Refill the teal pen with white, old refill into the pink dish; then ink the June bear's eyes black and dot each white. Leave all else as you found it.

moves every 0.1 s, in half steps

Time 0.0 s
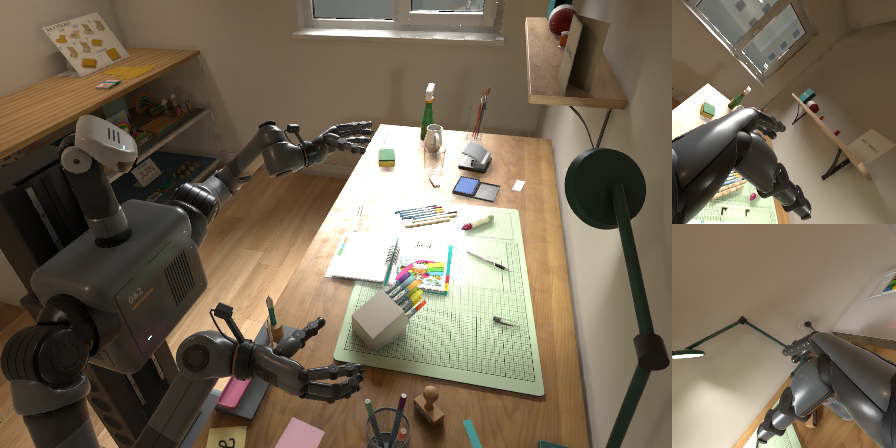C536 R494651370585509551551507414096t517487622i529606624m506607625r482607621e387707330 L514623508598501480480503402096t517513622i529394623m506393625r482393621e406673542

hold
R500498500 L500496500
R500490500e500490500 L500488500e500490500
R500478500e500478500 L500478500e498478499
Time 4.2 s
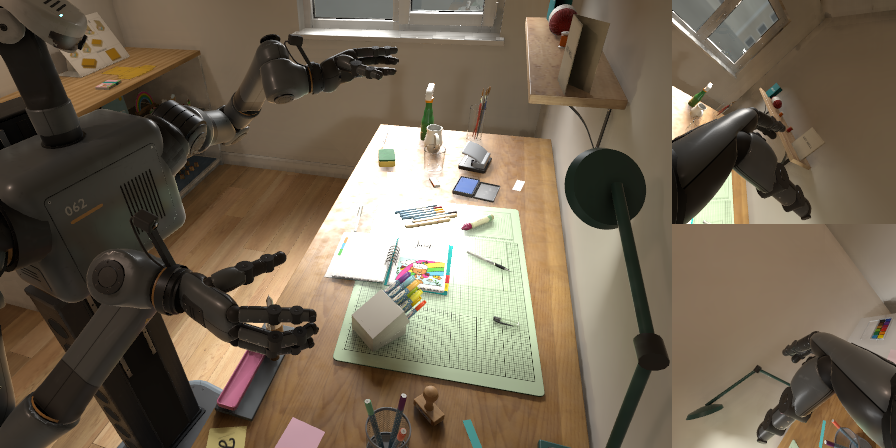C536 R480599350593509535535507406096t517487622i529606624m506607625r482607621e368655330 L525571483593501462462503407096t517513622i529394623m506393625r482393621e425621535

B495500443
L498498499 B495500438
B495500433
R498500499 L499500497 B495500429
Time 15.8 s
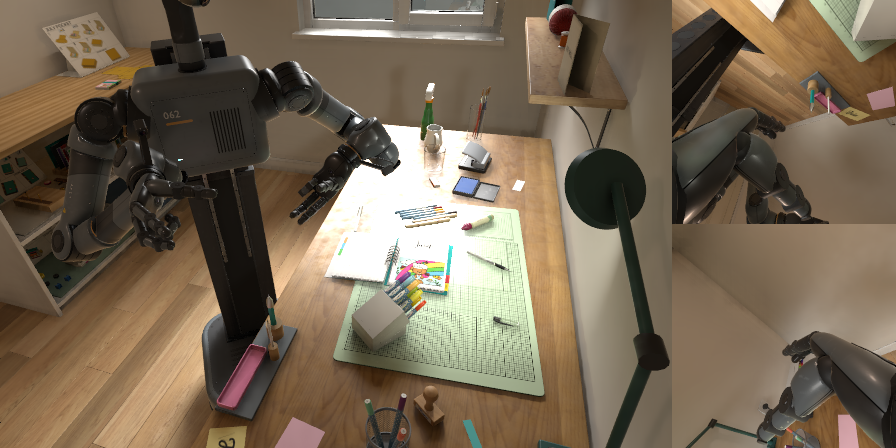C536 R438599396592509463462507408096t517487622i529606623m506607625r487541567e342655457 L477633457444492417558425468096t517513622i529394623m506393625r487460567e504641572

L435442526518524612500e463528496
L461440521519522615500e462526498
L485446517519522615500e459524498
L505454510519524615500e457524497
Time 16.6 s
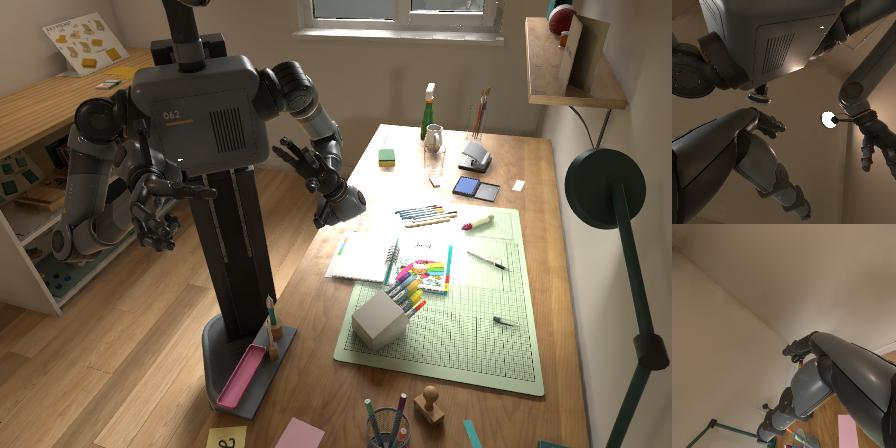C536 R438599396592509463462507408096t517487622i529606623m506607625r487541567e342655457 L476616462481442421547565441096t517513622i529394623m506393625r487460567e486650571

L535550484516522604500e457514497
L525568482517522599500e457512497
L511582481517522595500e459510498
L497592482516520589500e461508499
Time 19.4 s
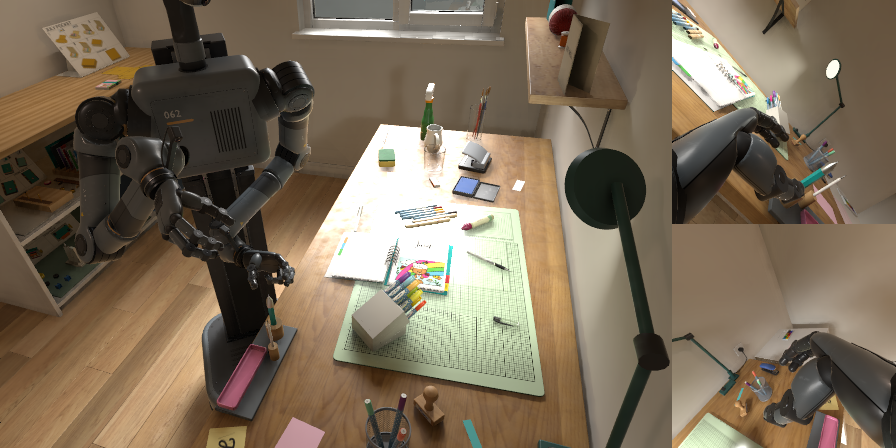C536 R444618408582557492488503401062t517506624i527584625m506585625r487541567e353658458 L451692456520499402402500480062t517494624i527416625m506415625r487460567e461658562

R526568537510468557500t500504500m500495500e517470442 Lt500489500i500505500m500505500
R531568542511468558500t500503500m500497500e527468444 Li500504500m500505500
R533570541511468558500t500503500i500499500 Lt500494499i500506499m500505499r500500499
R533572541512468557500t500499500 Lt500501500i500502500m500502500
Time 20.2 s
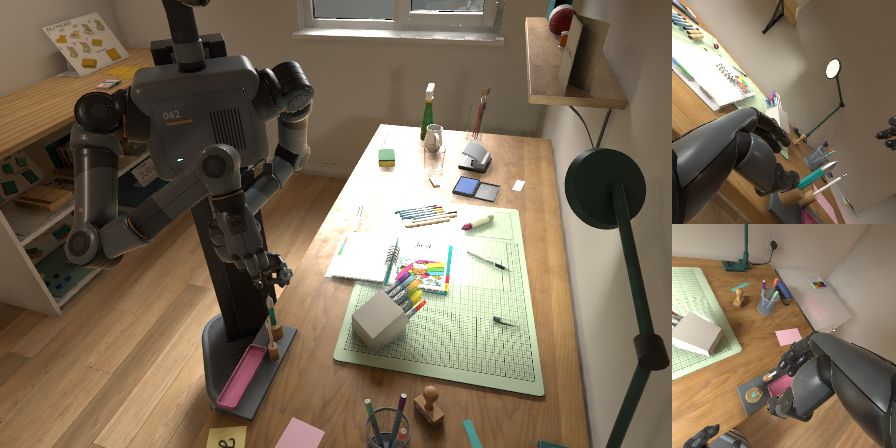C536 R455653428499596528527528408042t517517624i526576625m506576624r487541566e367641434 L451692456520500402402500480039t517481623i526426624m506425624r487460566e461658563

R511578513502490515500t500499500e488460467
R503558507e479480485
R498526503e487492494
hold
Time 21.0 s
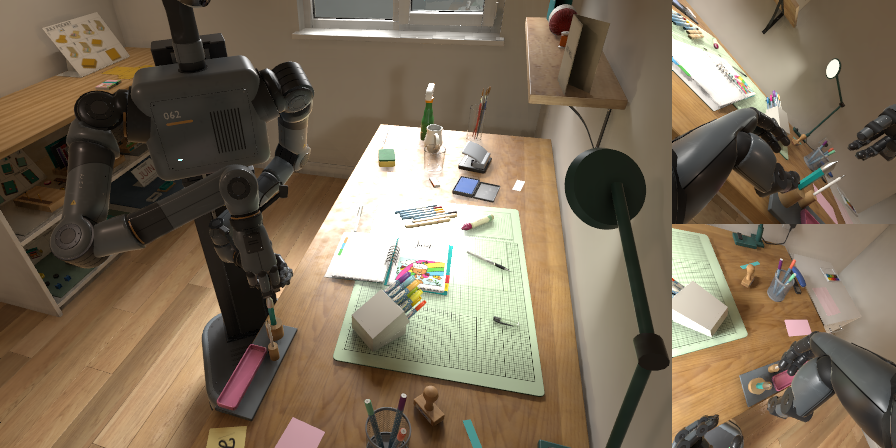C536 R456665430491595529529531409044t517517624i526577624m506577624r487541566e365636430 L451692456520500402402500480040t517481623i526425625m506425624r487460567e461658563

hold
hold
R499524502t500505500i500496500m500496500
R496546502
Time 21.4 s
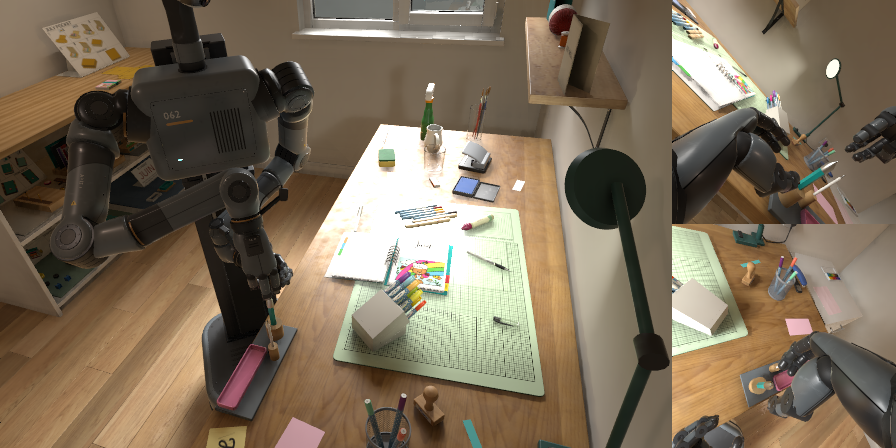C536 R455669430491595529529531409040t517519624i526575624m506575624r487541566e364636430 L451692456520500402402500480040t517481623i526425625m506425624r487460567e461658563

R495552501t500505500i500496500m500496500
R495548501t499500500i500499500m500499500
R497542501t500508499i500497500m500497500
R499534502t500501500i500499500m500499500
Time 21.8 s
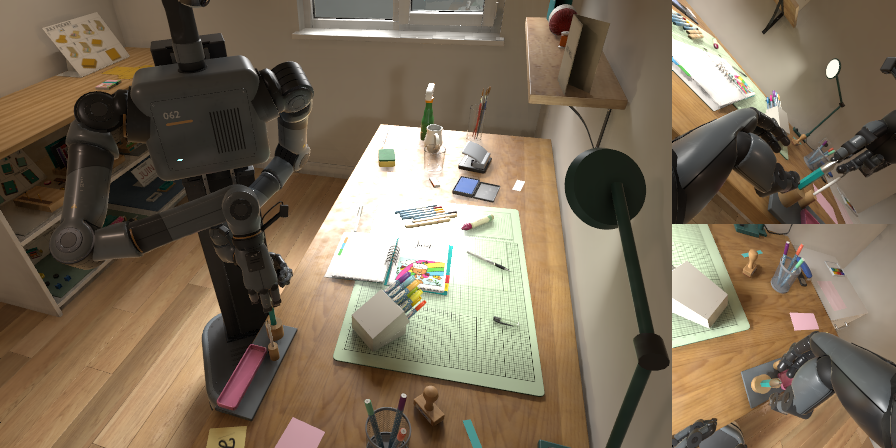C536 R454678430491595529529531409031t517524623i526572624m506572624r487541566e361639432 L451692456520500402402500480040t517481623i526425625m506425624r487460567e461658563

R501530503t501506499i500498500m500497500
R500526500t501514497i499492499m500493498r500500498
R500516500t500501500i500499500m500499500r500500501
Rt499494501
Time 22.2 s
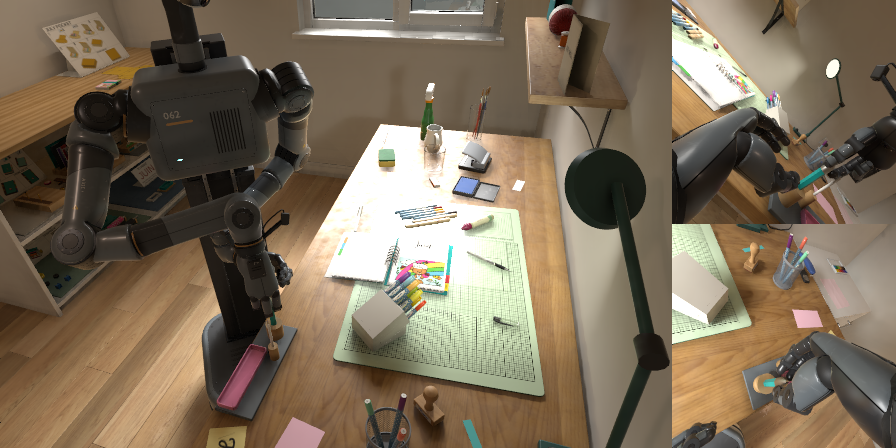C536 R455683431491595529529531409018t518533622i525567624m506567623r487541565e361641434 L451692456520500402402500480040t517481623i526425625m506425624r487460567e461658563

Rr500500501
Rm500501501
Rt500502500i500498500m500498500
Rt500506500i500496500m500496500
Rm500495500
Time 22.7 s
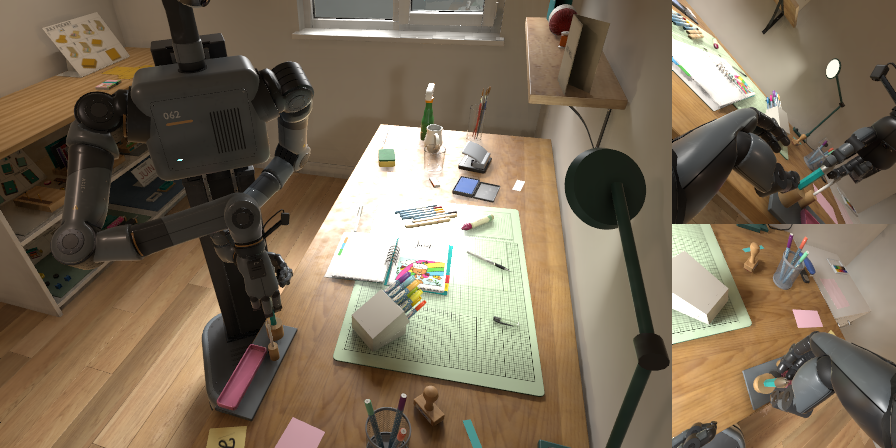C536 R455683431491595529529531409025t517527623i525568624m506568624r487541567e361641434 L451692456520500402402500480040t517481623i526425625m506425624r487460567e461658563

Rt500504500i500496500m500496500
Rt500503500i500496500m500495500
Rt500503500i500496500m500495500
Rt500504500i500496500m500495500
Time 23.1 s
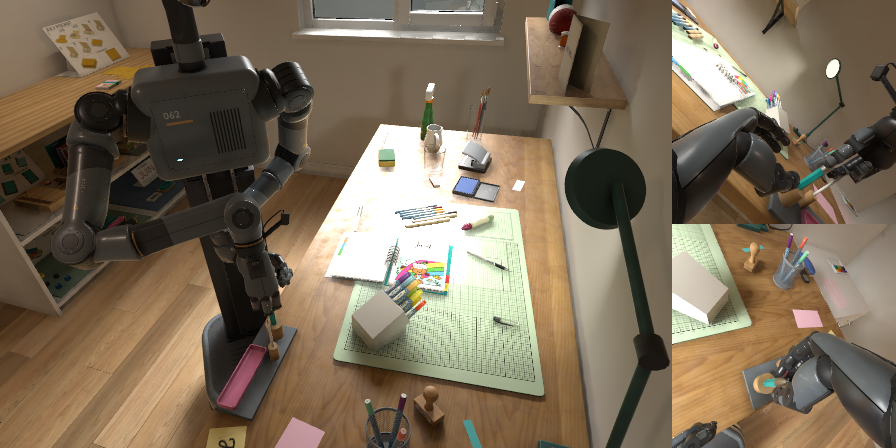C536 R454683431491595529529531409015t517531623i525563624m506562624r487541567e361641434 L451692456520500402402500480040t517481623i526425625m506425624r487460567e461658563

Rt500504500i500496500m500495500
Rt500504500i500496500m500495500
Rt500501500i500501500m500499500
Rt502513495i500495498m500495497r500500499
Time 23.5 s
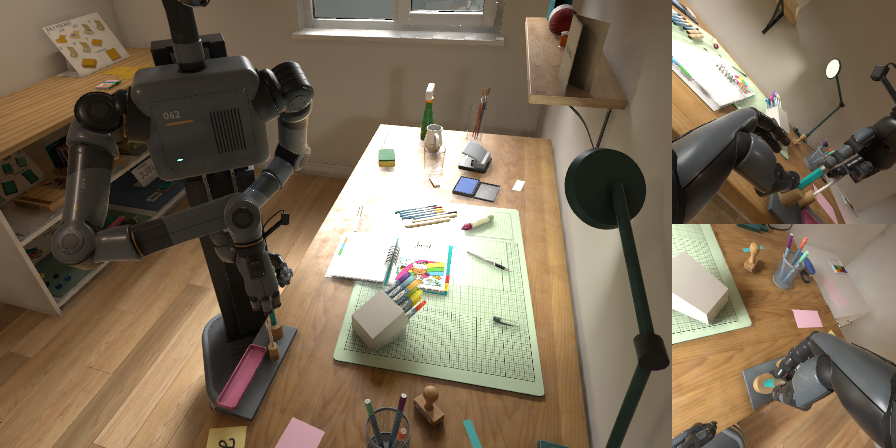C536 R454683431491595529529531409010t516533624i525560625m506558625r487541567e361641434 L451692456520500402402500480040t517481623i526425625m506425624r487460567e461658563

Rt503526489i499489496m500489494r500500497
Rt504529487i499485495m500486493
Rt503527488i499485494m500485492r500500497
R500500500502500501500t503527488i499485494r500500497
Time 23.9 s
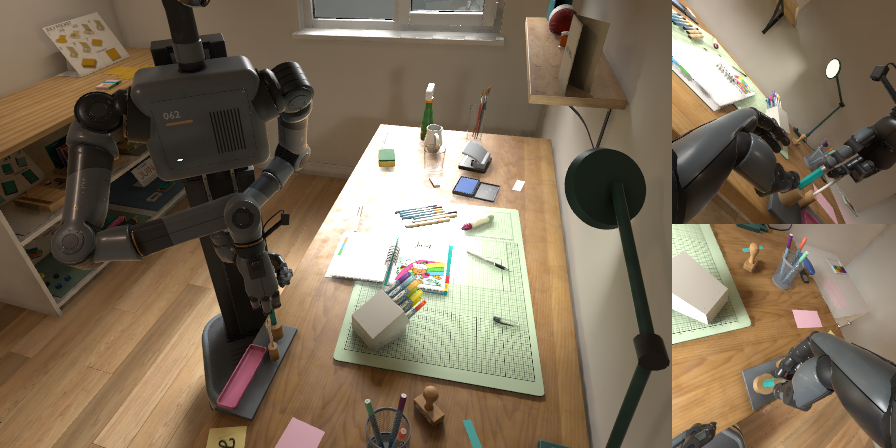C536 R454683430491595529529530409006t517536623i525560624m506559625r487541564e361641434 L451692456520500402402500480040t517481623i526425625m506425624r487460567e461658563

Rt503528487m500484492r500500497
R501500503t504529486i499485494r500500497
R501500503500492500500t504531485i499484494m500483491r500500497
R502500504500452500500
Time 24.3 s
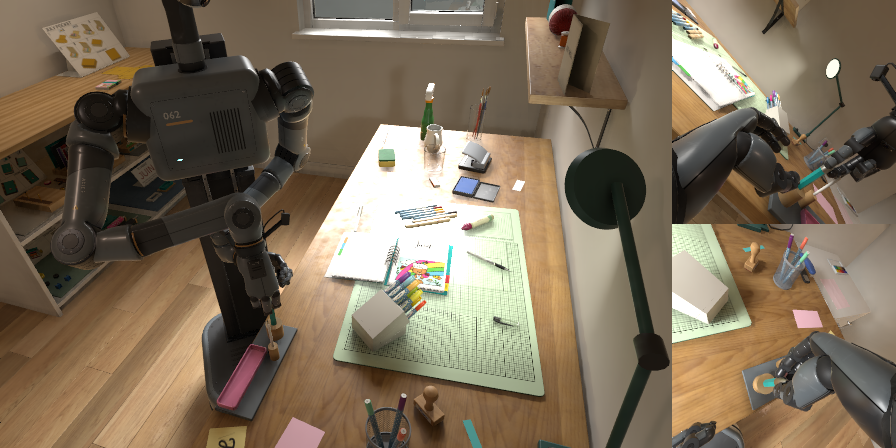C536 R454683430490595529530531409006t517536623i525560624m506559625r487541560e361640434 L451692456520500402402500480040t517481623i526425625m506425624r487460567e461658563

R505500503502408501500i499484493m500482490r500501498e476458471
R504500505502388501500i499483493r500501498
R506500506503384499500
R505500508503384499500
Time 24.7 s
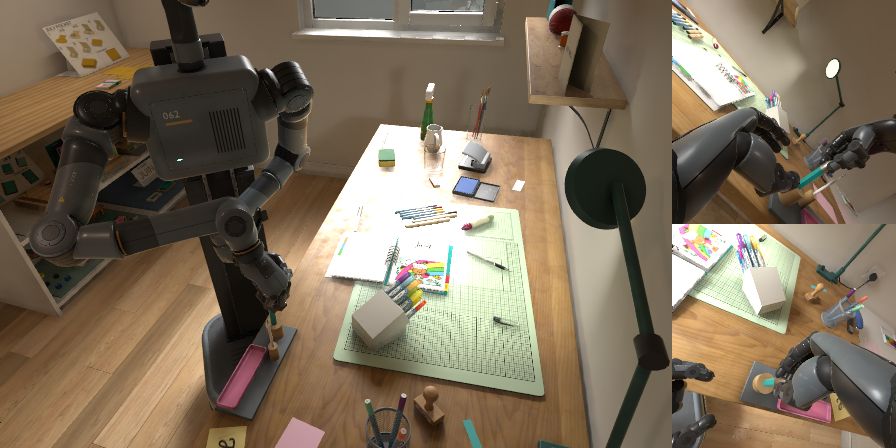C536 R455683431472595514585531457006t517536623i525559624m506558624r487542557e357631427 L451692456520500402402500480040t517481623i526425625m506425624r487460567e461658563

R503498507500386500500i499484494m500483491r500501499
R500498507500386500500
R499500506502384501500
R499500506501384503500
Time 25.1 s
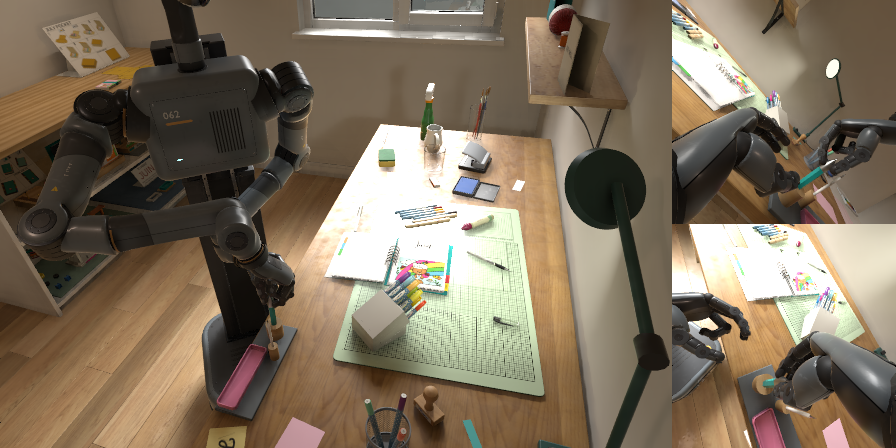C536 R455683431472595488588531537006t517536623i525559624m506558625r486543556e359622422 L451692456520500402402500480040t517481623i526425625m506425624r487460567e461658563

R497500505499384502500
R495500504499384502500
R496500502499384502500
R496500502499384502500
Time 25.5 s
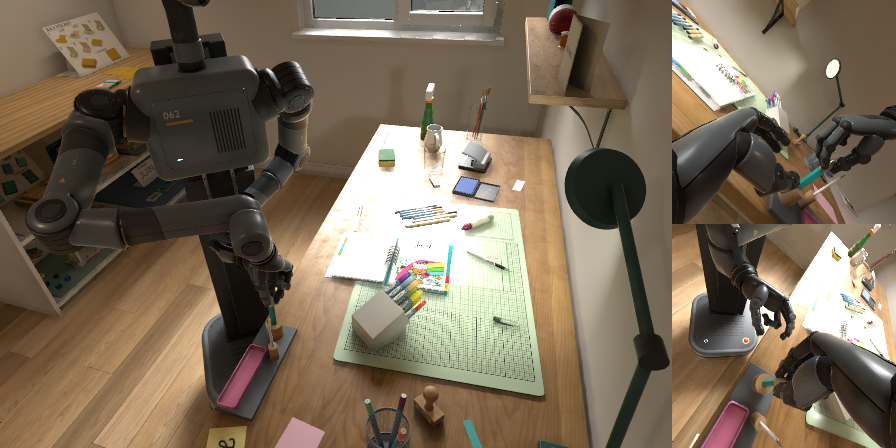C536 R454683431492595470528531591006t517536623i525559624m506558625r486543556e368616420 L451692456520500402402500480040t517481623i526425625m506425624r487460567e461658563

R495500501498384503500
R494500499498384503500
R495500497498384503500
R495500497497384501500e533472496
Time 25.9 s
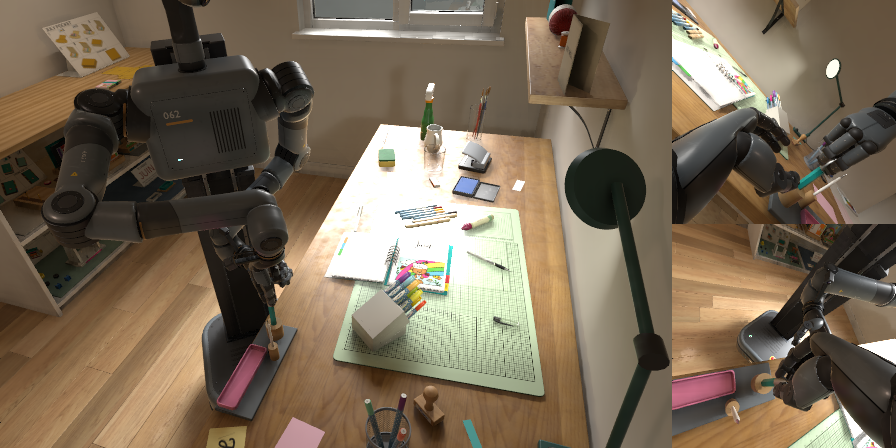C536 R454683431517595475448530580006t517536623i525559624m506558625r486543556e376613419 L451692456520500402402500480040t517481623i526425625m506425624r487460567e461658563

R496500495497384501500
R499500495497384501500
R500500496496392500500
R500500496496432500500
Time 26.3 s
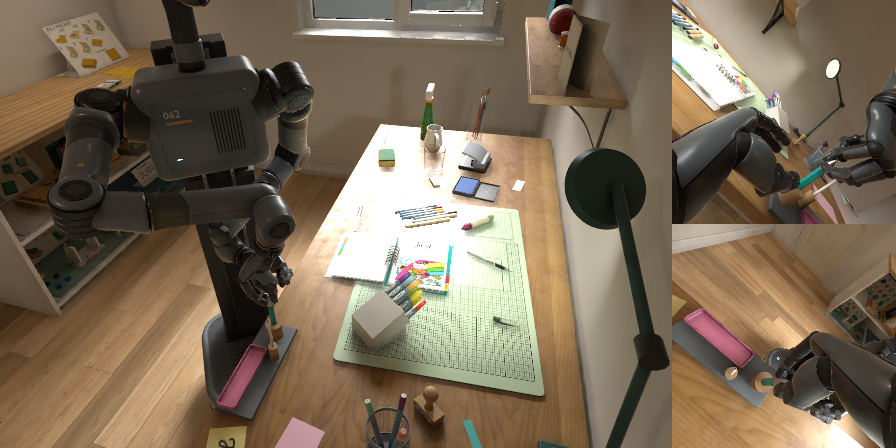C536 R454683431531595496406531514006t517536623i525559624m506558625r486543556e380607419 L451692456520500402402500480040t517481623i526425625m506425624r487460567e461658563

R501500498497476501500
hold
hold
Rt501517494i499492497m500491496
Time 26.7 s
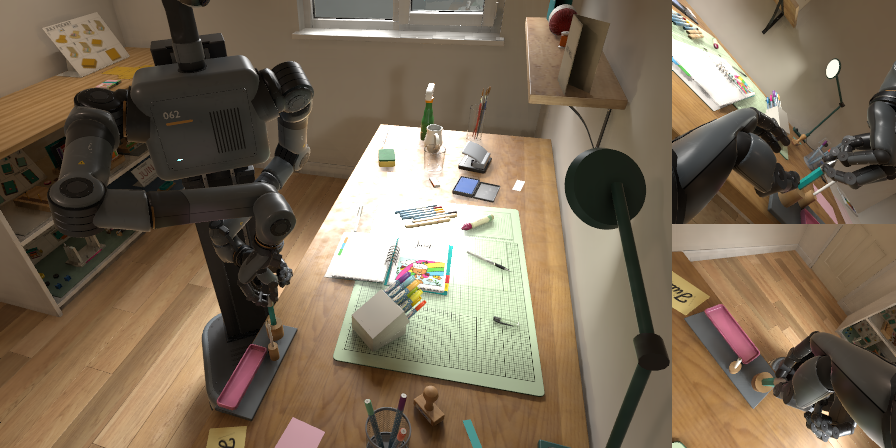C536 R454683431530595499405530504006t517536623i525559624m506558625r486543556e381606419 L451692456520500402402500480040t517481623i526425625m506425624r487460567e461658563

Rt500499500i500499500m500499500
Ri500501500m500501500
Rt500499500i500501500m500502500
Rt500499500i500502500m500503500
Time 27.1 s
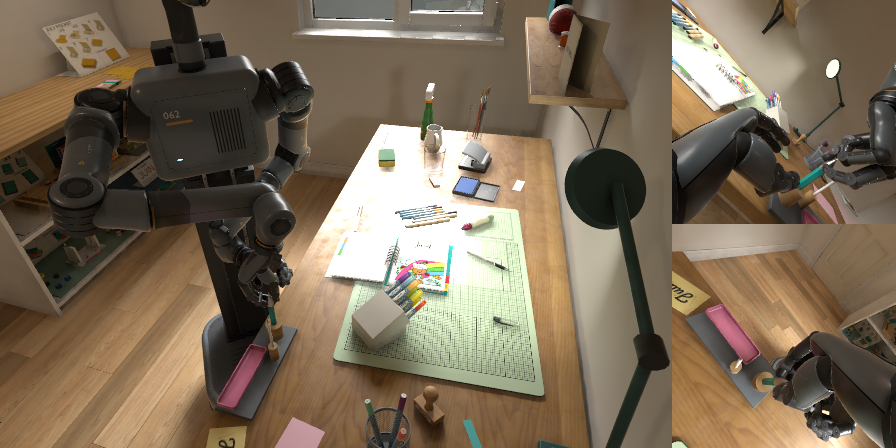C536 R454683431530595499405530504010t517533623i525561625m506559625r486543556e381606419 L451692456520500402402500480040t517481623i526425625m506425624r487460567e461658563

Rt500498500i500503500m500503500
Rt500491500i501509500m500509500r500499504
Rt500492500i501509500r500499505
Rt500495500i500505500m500505500r500500506
